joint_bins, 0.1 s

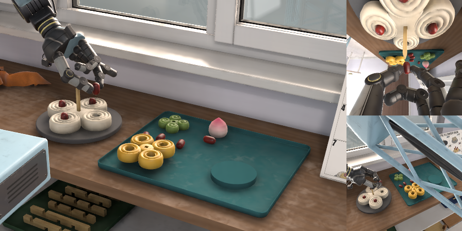R joints -31 55 -12 84 -28 75 53, 719 97 138, -19 -72 -67, 96 -27 2, 14, tips 0 -13 176, 30 124 157, 0 25 180, -30 -25 119. Torso joints 522. Camera -548 -597 716, 85 31 -42, 35 -94 2

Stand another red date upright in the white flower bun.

128 132 128 127 127 127 130 0 128 128 128 128 128 128 128 128 128 128 128 128 128
